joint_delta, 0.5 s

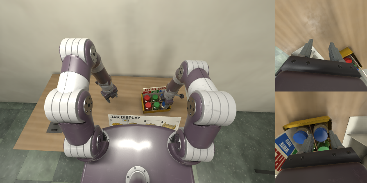R joints 2 28 64 75 0 13 -100, 387 -200 92, 0 0 -100, -99 -14 0, 54. L joints 1 27 36 105 -1 11 -134, 381 194 173, 1 0 -100, 72 -70 0, 55. Torso joints 850. Base. Camera 10 2 909, 50 1 -86, 3 -100 0

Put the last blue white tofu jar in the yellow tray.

R532412486564500537483500 L500500500500500500500500 B500500500
